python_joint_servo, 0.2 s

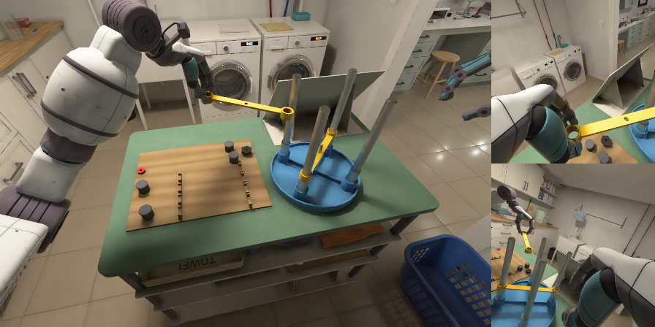R joints 68 75 -28 97 115 -61 -24, 698 -433 352, 11 38 -92, 75 57 33, 41, tips 21 27 153, 30 88 155, 6 89 154. L joints 72 34 -24 104 51 -91 37, 788 185 291, -2 -31 -95, -100 7 -1, 25, tips 21 -38 152, 30 -84 154, 6 -83 153. Torso joints 475. Base. Head 6 46. Camera 199 8 618, 69 7 -72, 10 -99 0
right.servo_j([1.181, 1.304, -0.484, 1.687, 2.006, -1.069, -0.418])
right.gripper.move(0.041)
right.move_thumb(0.021, 0.027, 0.153)
right.move_index(0.030, 0.088, 0.155)
right.move_middle(0.006, 0.089, 0.154)
left.servo_j([1.262, 0.597, -0.414, 1.823, 0.888, -1.587, 0.643])
left.gripper.move(0.025)
left.move_thumb(0.021, -0.038, 0.152)
left.move_index(0.030, -0.084, 0.154)
left.move_middle(0.006, -0.083, 0.153)
torso.move(0.475)
base.move(0.000, 0.000, 0.000)
head.move(0.101, 0.799)

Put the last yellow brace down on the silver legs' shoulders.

right.servo_j([1.179, 1.305, -0.483, 1.688, 2.008, -1.066, -0.419])
right.move_thumb(0.022, 0.027, 0.153)
right.move_index(0.030, 0.088, 0.154)
right.move_middle(0.006, 0.088, 0.154)
left.servo_j([1.355, 0.517, -0.452, 1.789, 0.908, -1.638, 0.655])
left.gripper.move(0.011)
left.move_thumb(0.024, -0.053, 0.148)
left.move_index(0.029, -0.070, 0.150)
left.move_middle(0.006, -0.081, 0.153)
